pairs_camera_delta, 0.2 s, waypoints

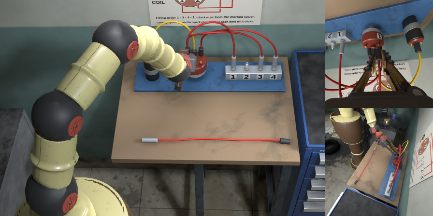R 91 -192 1842, 15 -26 95, -98 -13 12, 18. Camera 2455, -7 -61 -79

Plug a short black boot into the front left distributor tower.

position x=+1 y=-5 z=+8 rotation rx=+1.8 ry=+2.1 rz=-3.2 grip=-18
